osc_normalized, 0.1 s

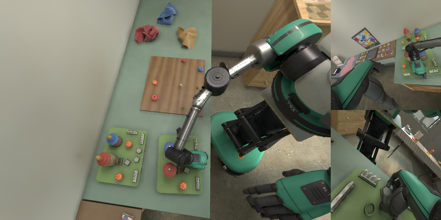R 516 16 20, 1 1 -100, -91 42 0, 9, tips 18 30 107, 18 63 108, 6 45 63, -10 43 55, -22 42 51. L 438 153 361, 0 0 -100, -100 0 0, 96, tips 15 12 123, 21 -106 124, 4 -106 125, -13 -107 122, -28 -104 102. Base. Camera 655 30 797, -12 -37 -92, -92 39 -3

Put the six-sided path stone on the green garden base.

[0.000, 0.000, 0.000, 0.000, 0.000, 0.000, 0.81, 0.000, -0.013, 0.003, -0.003, 0.016, 0.003, 0.000, 0.000, 0.000, 0.000, 0.000, 0.000, 0.000, 0.000, 0.000, 0.000, 0.000, 0.000, 0.000, 0.000, 0.000, -1.00, 0.000, 0.000, 0.000, 0.000, 0.000, 0.000, 0.000, 0.000, 0.000, 0.000, 0.000, 0.000, 0.000, 0.000, 0.000, 0.000, 0.000, 0.000]
